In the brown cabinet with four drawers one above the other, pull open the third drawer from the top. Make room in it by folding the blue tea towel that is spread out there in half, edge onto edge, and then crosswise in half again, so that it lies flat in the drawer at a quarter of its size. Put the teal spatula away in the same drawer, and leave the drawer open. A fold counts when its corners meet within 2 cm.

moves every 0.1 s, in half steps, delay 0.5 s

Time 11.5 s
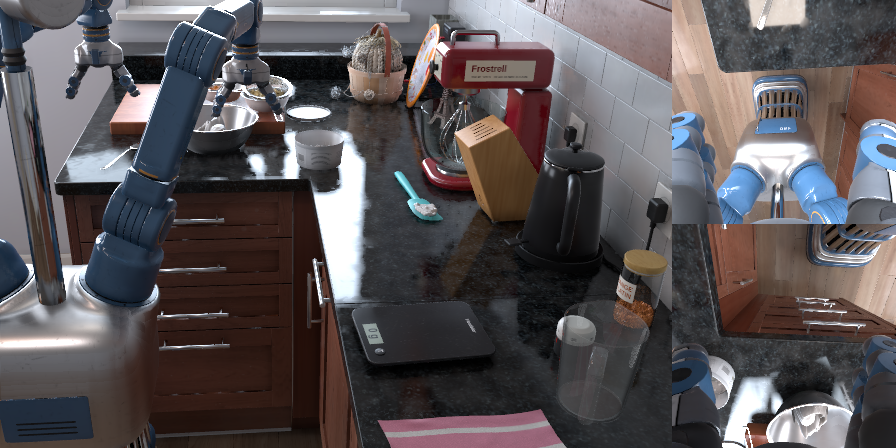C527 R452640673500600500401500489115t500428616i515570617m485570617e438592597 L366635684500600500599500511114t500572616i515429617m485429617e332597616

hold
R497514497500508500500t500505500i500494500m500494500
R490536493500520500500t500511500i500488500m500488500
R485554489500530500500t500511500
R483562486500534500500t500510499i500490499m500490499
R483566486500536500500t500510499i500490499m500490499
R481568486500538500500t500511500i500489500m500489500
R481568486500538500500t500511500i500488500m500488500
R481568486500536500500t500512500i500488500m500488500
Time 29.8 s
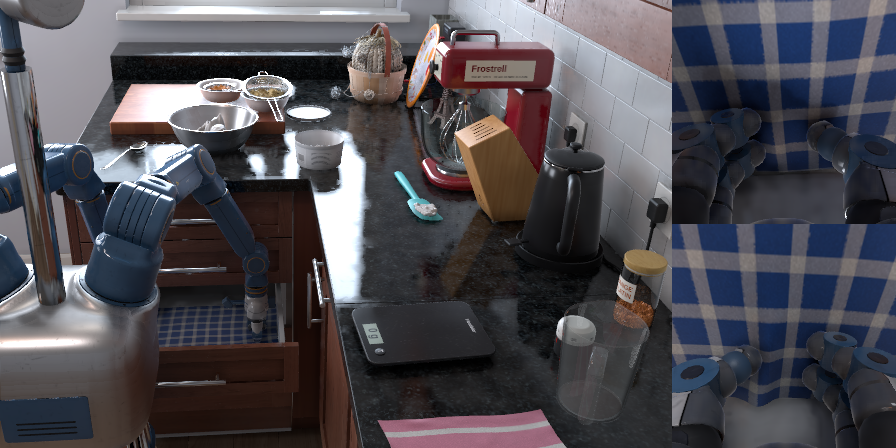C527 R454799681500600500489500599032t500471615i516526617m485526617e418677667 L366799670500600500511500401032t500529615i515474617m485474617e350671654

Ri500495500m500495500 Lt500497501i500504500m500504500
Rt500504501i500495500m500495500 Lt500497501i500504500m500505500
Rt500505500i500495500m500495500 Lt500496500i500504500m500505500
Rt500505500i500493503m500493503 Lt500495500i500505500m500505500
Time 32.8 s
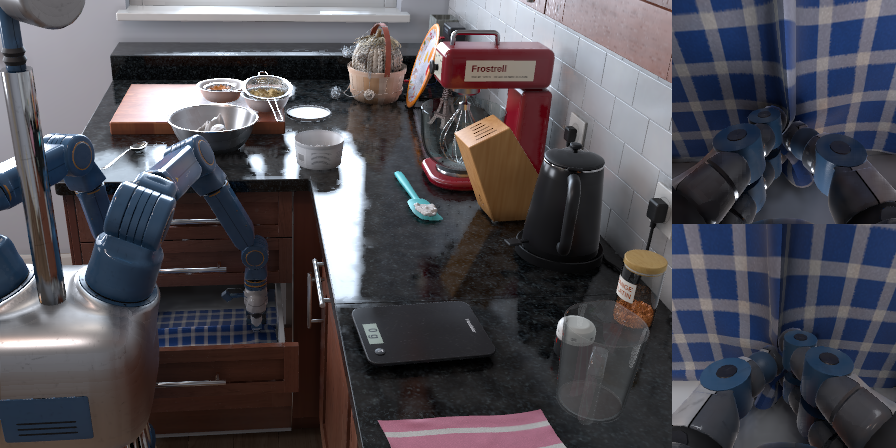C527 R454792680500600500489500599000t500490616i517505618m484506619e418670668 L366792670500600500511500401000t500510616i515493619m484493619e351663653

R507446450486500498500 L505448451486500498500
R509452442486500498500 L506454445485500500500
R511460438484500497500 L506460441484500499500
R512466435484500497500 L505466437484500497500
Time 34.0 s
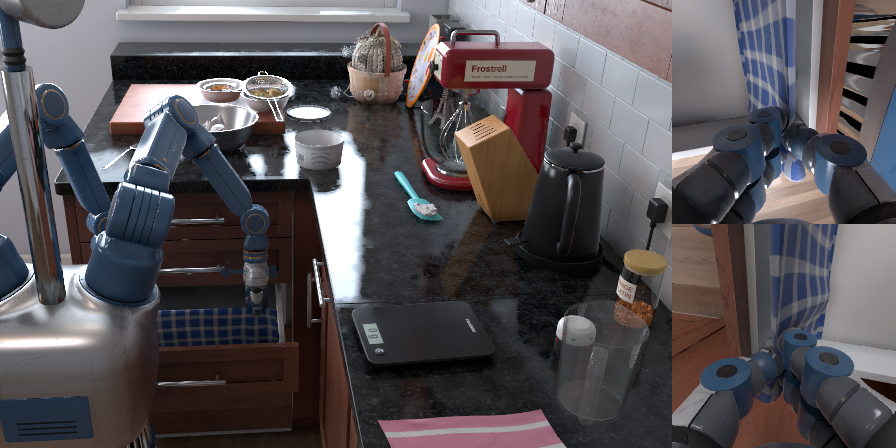C527 R457761651502597476489525596000t500490616i517505618m484506619e409647665 L369761641503597476511476403000t500510616i515493619m484493619e340636649

hold
hold
hold
hold
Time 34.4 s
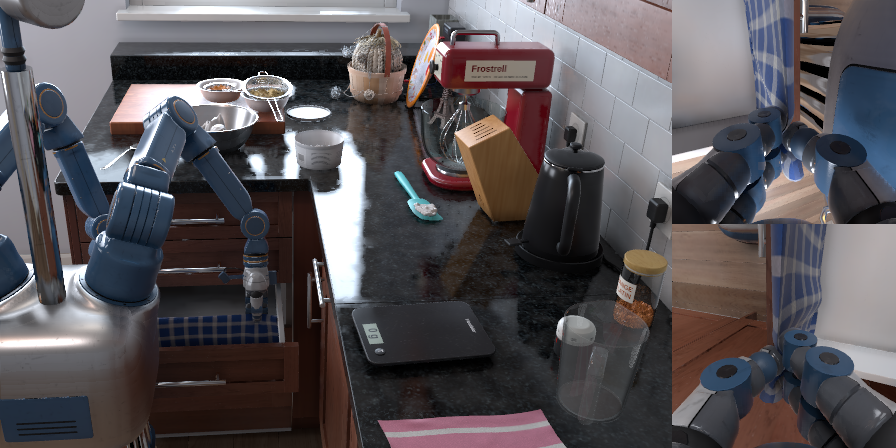C527 R458760642503595468490532594000t500490616i517505618m484506619e409648665 L370760631504595468510468406000t500510616i515493619m484493619e339636650

hold
hold
hold
hold
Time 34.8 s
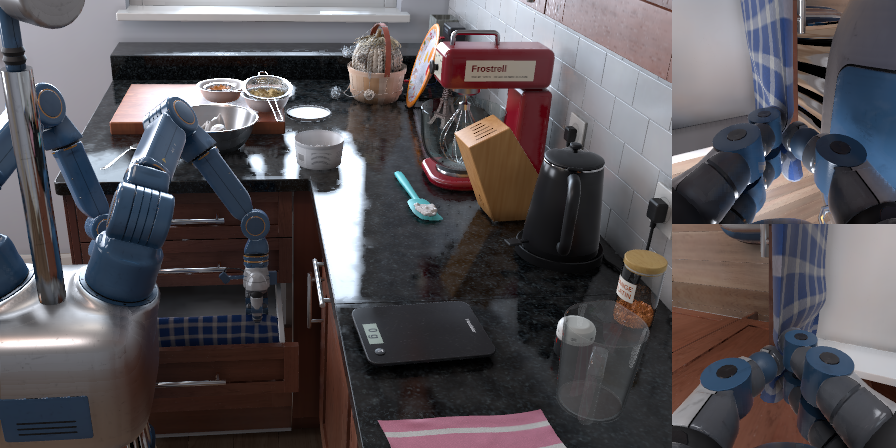C527 R459760641503595468490533594000t500490616i517505618m484506619e409648666 L370760631504594467510467406000t500510616i515493619m484493619e339637650

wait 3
R503492499494498500500 L499492497494500500500
R503486499488498498500 L498488499487500500500
R499502518 L496506520494500500500
R496528539502500501500 L495528538502500501500
R498544547506500500500 L494542546506500500500
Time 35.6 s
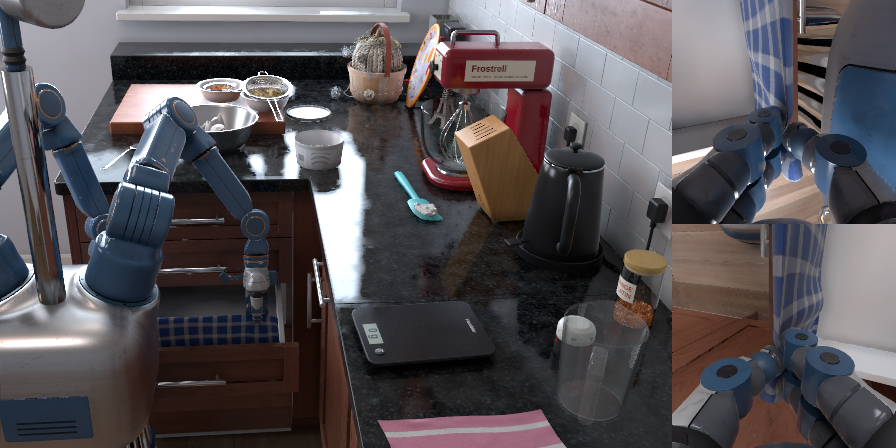C527 R459760641503595468490533594000t500490616i517505618m484506619e409648666 L370760631504594467510467406000t500510616i515493619m484493619e339637650

R496548547508500500500 L492550548508500500500
R494550546510500501500 L490554547510500501500
R496554547510500501500 L492556548510500501500
R496556547510500501500 L492556548510500501500
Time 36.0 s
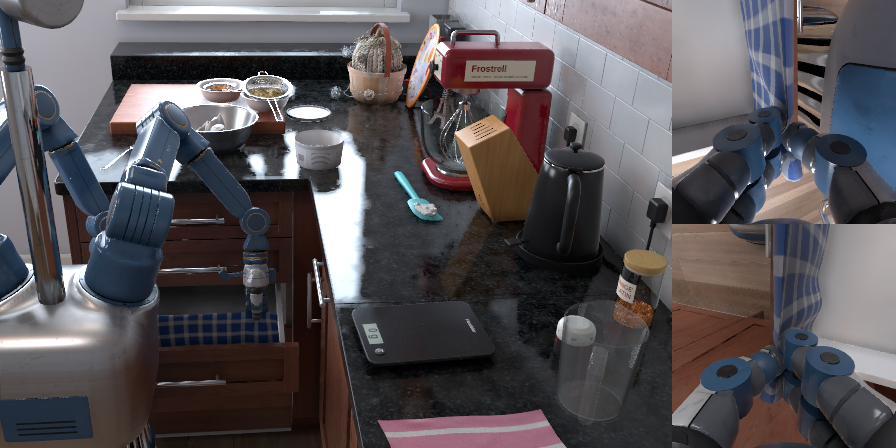C527 R458760644504593463489537592000t500490616i517505618m484506619e405651666 L370760634504593463510463408000t500510616i515493619m484493619e335639652

R496554547510500501500e522534503 L492556548512500502500
R496554547512500502500e520534502 L492556548512500502500
R496554547512500502500 L494556548510500503500
R495552549511500499500 L491554550512500502500
